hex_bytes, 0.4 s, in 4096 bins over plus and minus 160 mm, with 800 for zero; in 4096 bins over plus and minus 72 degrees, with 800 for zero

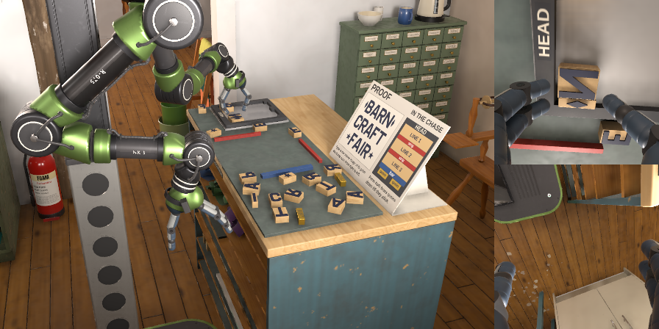R -123 780 1108, 27 96 5, 95 -27 18, 126, tips 0 -75 146, 12 74 147, -12 74 147. L -52 800 1999, 0 100 0, 95 0 30, 54, tips 0 36 145, 12 -35 146, -12 -35 146. Base. Camera 876, 0 47 89, 100 1 0

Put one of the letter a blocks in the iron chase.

8008008008008008000008008008008008008008008008005938667437BD855A6A907800800800800800800800800800800800800
